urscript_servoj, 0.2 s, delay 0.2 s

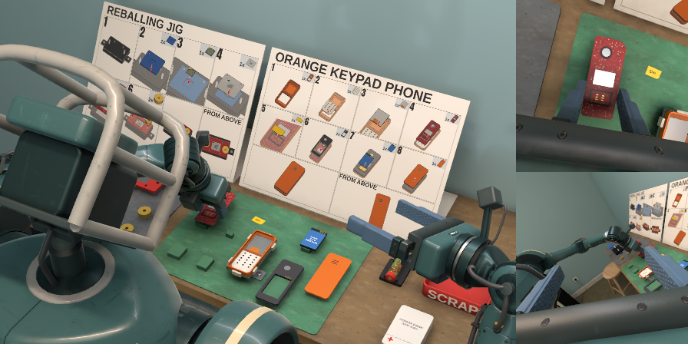R joints 21 40 28 118 -57 88 -9, 364 -255 359, 24 97 -7, 90 -25 -35, 110. L joints 63 36 -70 94 -132 81 58, 562 167 43, 40 2 -91, 6 -100 0, 42. Torso joints 381. Camera -431 -522 1105, 67 39 -63, 49 -87 -1
servoj([0.3669, 0.6926, 0.4897, 2.0521, -0.9933, 1.5326, -0.1624]) # right
rq_move(0) # right
servoj([1.0944, 0.6205, -1.2285, 1.6438, -2.3008, 1.4176, 1.0148]) # left
rq_move(157) # left
set_torso([0.381])

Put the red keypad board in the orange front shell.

servoj([1.1238, 0.4937, -1.2445, 1.7524, -2.2933, 1.5803, 1.1496]) # left
rq_move(170) # left
